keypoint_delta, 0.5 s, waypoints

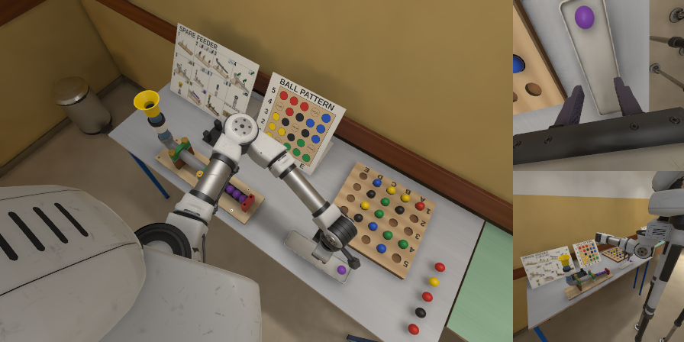R 205 925 186, -1 100 0, -59 0 -80, 46. Base. Camera 1770, -1 89 46, 100 1 0

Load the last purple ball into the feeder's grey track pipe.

R572508446501499502501500502 B500500500
